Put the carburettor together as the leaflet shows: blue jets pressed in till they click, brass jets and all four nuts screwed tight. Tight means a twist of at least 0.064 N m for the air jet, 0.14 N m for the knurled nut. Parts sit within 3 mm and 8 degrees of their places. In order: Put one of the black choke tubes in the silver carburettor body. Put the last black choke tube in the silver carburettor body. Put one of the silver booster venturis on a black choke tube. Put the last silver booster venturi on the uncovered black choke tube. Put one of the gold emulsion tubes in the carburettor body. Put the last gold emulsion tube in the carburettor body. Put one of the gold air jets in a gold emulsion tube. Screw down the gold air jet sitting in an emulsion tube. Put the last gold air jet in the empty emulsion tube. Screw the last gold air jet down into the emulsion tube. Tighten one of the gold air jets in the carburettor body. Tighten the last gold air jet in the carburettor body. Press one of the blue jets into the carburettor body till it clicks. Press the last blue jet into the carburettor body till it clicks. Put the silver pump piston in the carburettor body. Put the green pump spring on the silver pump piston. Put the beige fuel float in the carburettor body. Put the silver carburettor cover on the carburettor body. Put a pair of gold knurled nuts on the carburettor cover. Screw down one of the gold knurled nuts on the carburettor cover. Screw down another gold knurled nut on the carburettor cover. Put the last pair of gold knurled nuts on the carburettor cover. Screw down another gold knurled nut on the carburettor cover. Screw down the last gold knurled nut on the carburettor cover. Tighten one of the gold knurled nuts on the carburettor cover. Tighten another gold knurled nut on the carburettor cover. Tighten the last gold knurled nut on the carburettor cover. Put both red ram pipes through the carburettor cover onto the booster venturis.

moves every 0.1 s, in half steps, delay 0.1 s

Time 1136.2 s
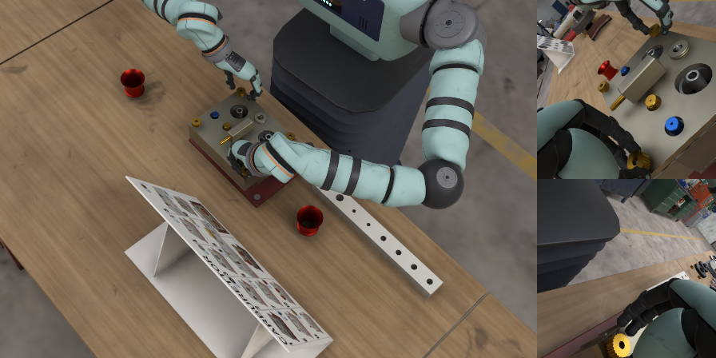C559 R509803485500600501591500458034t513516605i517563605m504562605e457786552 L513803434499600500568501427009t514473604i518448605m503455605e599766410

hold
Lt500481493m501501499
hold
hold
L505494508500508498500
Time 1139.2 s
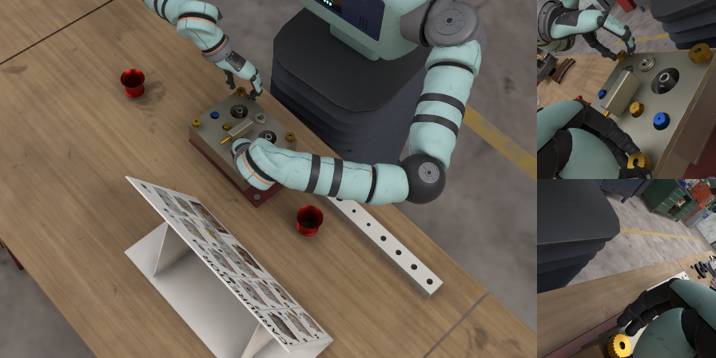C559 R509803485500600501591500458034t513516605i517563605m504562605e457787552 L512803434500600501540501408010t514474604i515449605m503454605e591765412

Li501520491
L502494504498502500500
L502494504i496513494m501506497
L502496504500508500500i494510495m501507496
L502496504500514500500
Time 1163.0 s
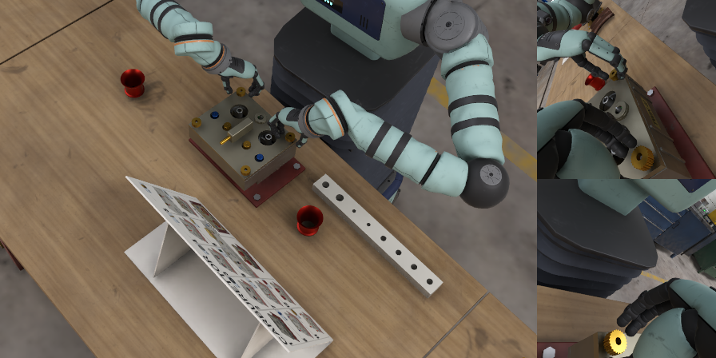C559 R509803484500600500600500506034t513516605i517563605m504562605e456782542 L535802454500600499581500441033t513484604i518438606m503438605e618762408

L500498502500496500500
hold
L500498502
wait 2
L500498504
L503498506
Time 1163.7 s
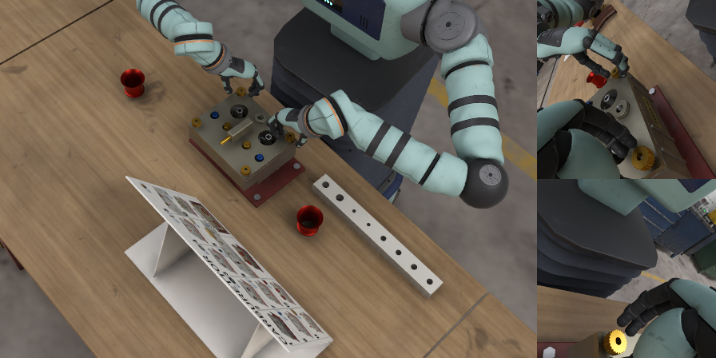C559 R509803484500600500600500506034t513516605i517563605m504562605e456782542 L535802454500600499582500443033t513484604i518438606m503438605e618762408

L503498508500498502500
hold
L500498504500500500500
hold
hold
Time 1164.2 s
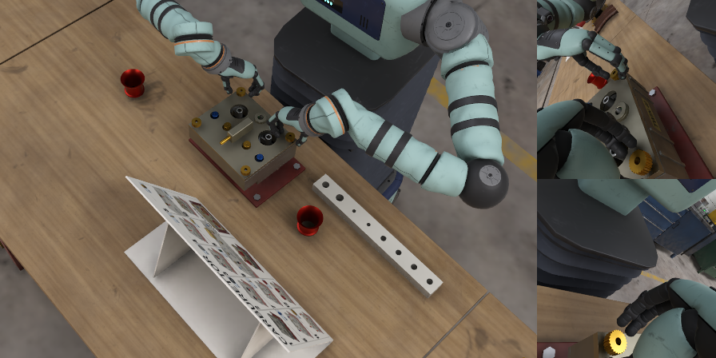C559 R509803484500600500600500506034t513516605i517563605m504562605e456782542 L535803456499600499582500443033t513484604i518438606m503438605e618763408

hold
L502498504t500496500i500507500m500505500
L503498506
Lt500496500i500507500m500505500
Lt500496500i500507500m500505500
Lt500496500i500507500m500505500
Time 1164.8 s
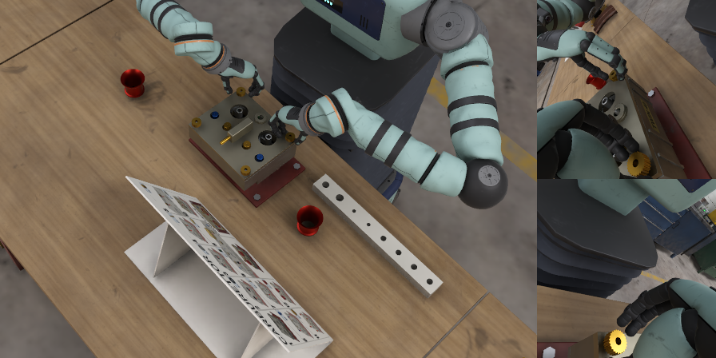C559 R509803484500600500600500506034t513516605i517563605m504562605e456782542 L536803456499600499582500443024t513480605i518445606m503443605e618763408

Lt500496500i500507499m500505500
Lt500495500i500504499m500505500
Lt499500500i500502499m500505500
Lm500505500
Lm500505500
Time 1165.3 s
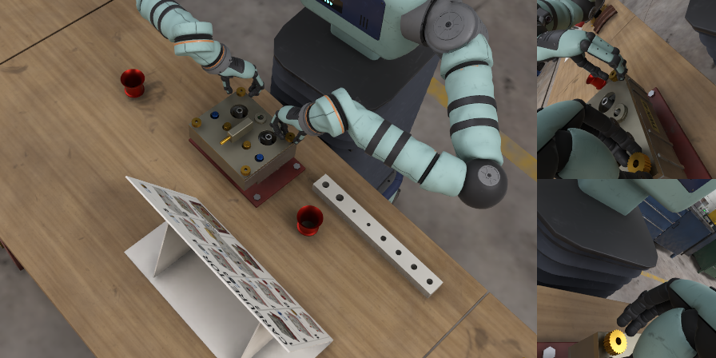C559 R509803484500600500600500506034t513516605i517563605m504562605e456782542 L535803456499600499582500443016t513478605i518449606m503450605e618763408

hold
Lt501490498i499507498m500502499
Lt502482495i499511496m500503497
Lt502482495i499511496m500504497
Li500512496
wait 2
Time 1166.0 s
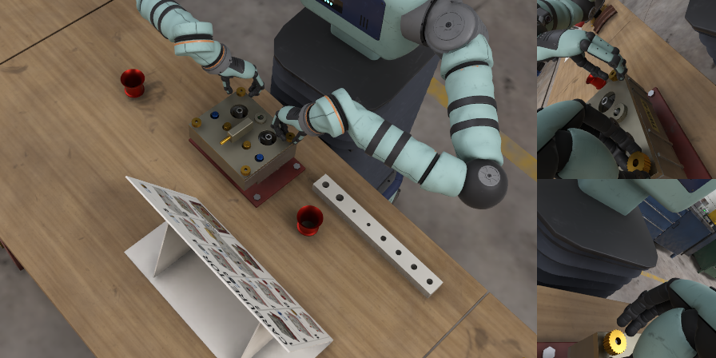C559 R509803484500600500600500506034t513516605i517563605m504562605e456782542 L535803456499600499582500443011t512475604i519450606m503453604e618763408

L502496502500508500500
L502496504500514500500
L500496504500510500500
hold
Lt502482494i498514494
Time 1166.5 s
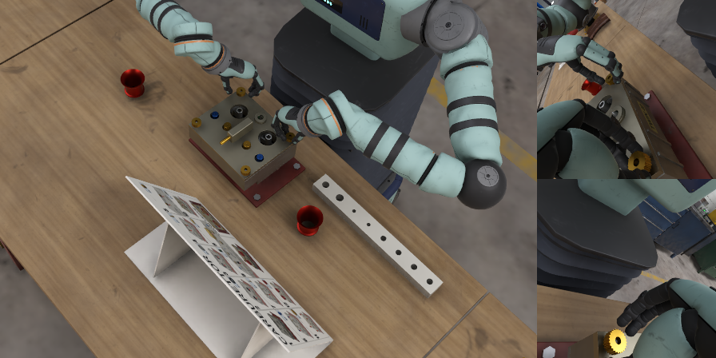C559 R509803484500600500600500506034t513516605i517563605m504562605e456782542 L535803456499600500578500438010t513475604i519450606m503454604e617763408

Lt502485495i498513495m501502499
L502498504500502500500t503481494i498515494m501503499
L502498504500508500500t503479493i498516494m501504499
L502498504500514500500t503478492i498516493m500504498
hold
L502498504500504500500i500517493
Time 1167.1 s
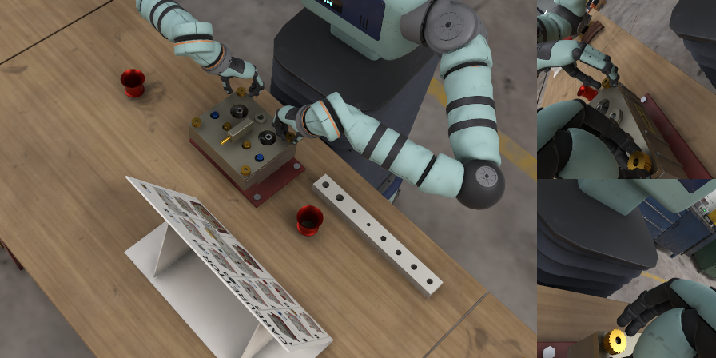C559 R509803484500600500600500505034t513516605i517563605m504562605e456782542 L535803456499600500574500433010t513475605i516449606m503455604e617763408

hold
hold
L500498504500508500500
L501498506500514500500
L501498506500510500500
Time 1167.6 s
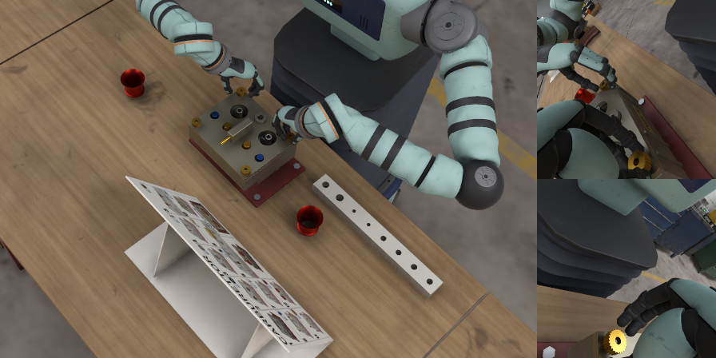C559 R509803484500600500600500506034t513516605i517563605m504562605e456782542 L535803456499600500570501429009t513474605i521450606m503455604e616763408

hold
Lm501502500
hold
L503498506500502500500
L503498506500510500500
L503498506500514500500
L503498506500510500500
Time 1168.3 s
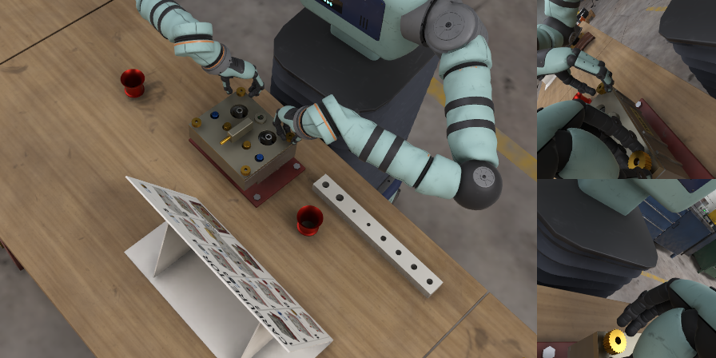C559 R509803484500600500600500506034t513516605i517563605m504562605e456782542 L535803456499600500566501425009t514475605i521450606m504455604e615764408

hold
Li496517492m500501499
hold
L503498506500502500500
L503498506500510500500
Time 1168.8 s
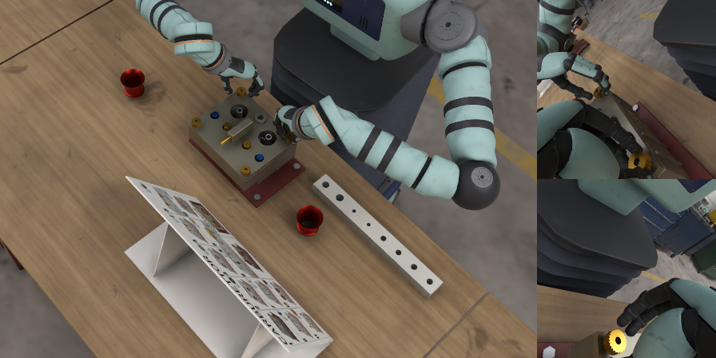C559 R509803484500600500600500506034t513516605i517563605m504562605e456782542 L535803456499600500564501423010t514475605i518450605m504455604e615764408

L503498506500514500500
L503498506500510498500
hold
hold
L502498504500508500500t501478491i500516493m500503499
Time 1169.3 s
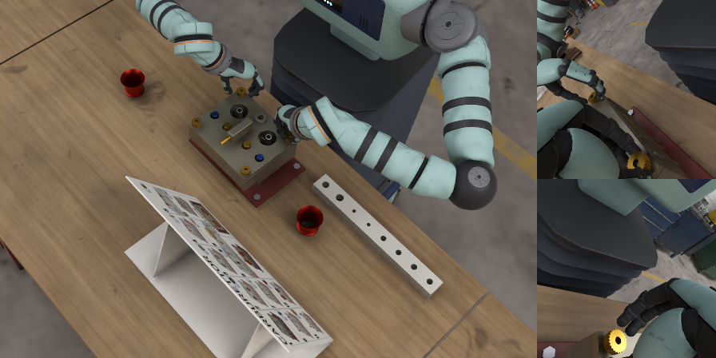C559 R509803484500600500600500506034t513516605i517563605m504562605e456782542 L535803456500600500558500419010t514475605i517450605m504454605e613764408

L502498504500516500500
hold
hold
hold
L502498504500508500500t499478492i497517493
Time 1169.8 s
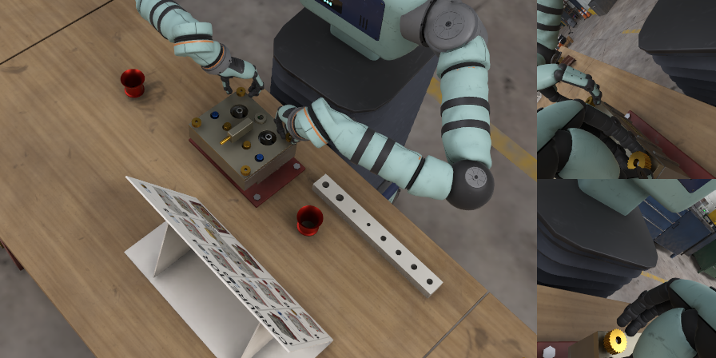C559 R509803484500600500600500506034t513516605i517563605m504562605e456782542 L535803456500600500553500415010t515475604i520450605m503454605e612764408

L502498504500516500500
hold
L502498504500504500500
hold
hold
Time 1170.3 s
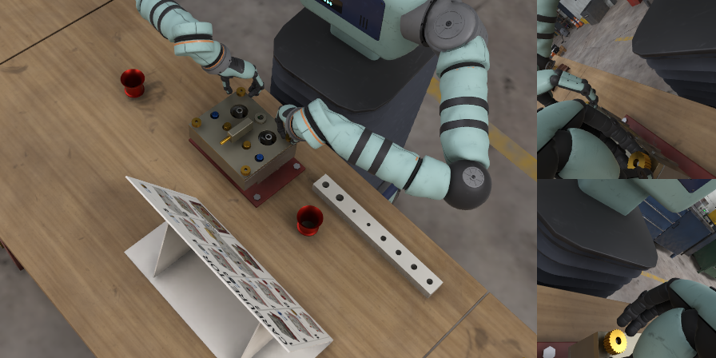C559 R509803484500600500600500506034t513516605i517563605m504562605e456782542 L535803456500600500547500411010t515475604i518450606m503455605e611764408

L502500504500508500500t499473489i498520491m501504499
L503500506500514500500t499472488i498521490m501504498
hold
hold
L500498504498502500500
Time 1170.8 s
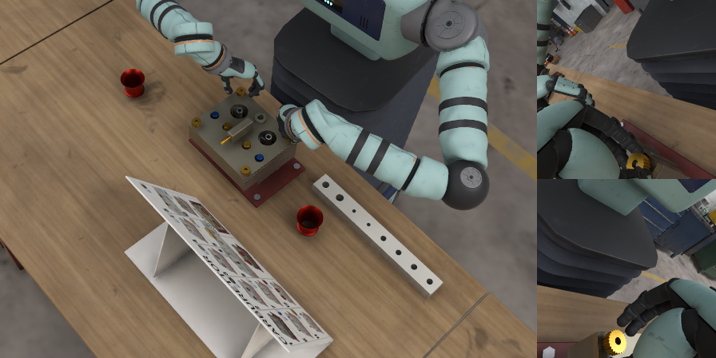C559 R509803484500600500600500506034t513516605i517563605m504562605e456782542 L535803456499600500541501409010t514475604i519451605m504454605e610764409

hold
L500498502500502500500
L500498502500508500500
L500500502500512500500
L500498502500508500500
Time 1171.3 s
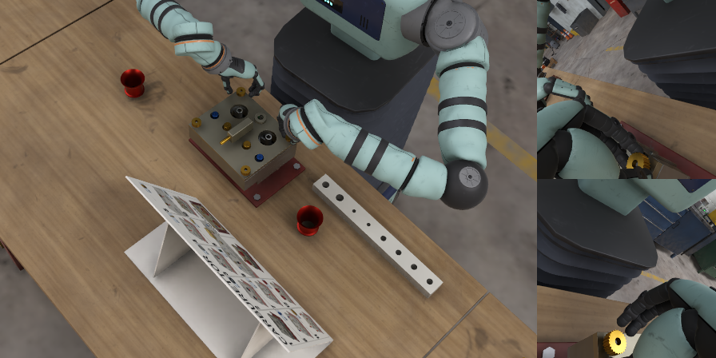C559 R509803484500600500600500506034t513516605i517563605m504562605e456782542 L535803456499600500536500407009t515475604i519451605m504454605e609764409

hold
hold
L500498502500508500500
L500498502500514500500
L500498502500510500500
